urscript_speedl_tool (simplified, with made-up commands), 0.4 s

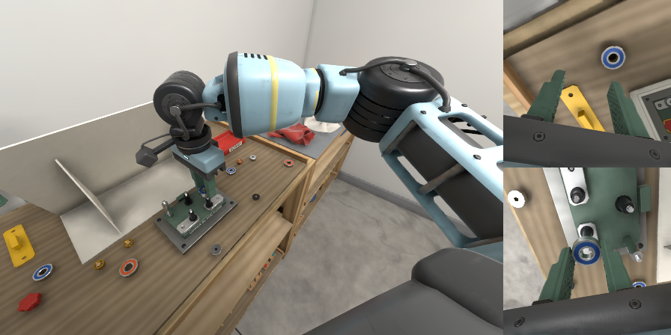R -108 316 285, 0 100 0, -78 0 63, 31. L -591 354 284, 0 100 0, 97 0 24, 49. Base. Camera 1291, 0 66 75, 100 0 0

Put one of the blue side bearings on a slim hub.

right: speedl(in_tool([0.000, -0.002, 0.058, 0.00, 0.00, 0.00]), a=5)
right: rq_move(255)
left: speedl(in_tool([0.000, 0.000, 0.000, 0.00, 0.00, 0.00]), a=5)
left: rq_move(143)
set_base([0.000, 0.000, 0.000])
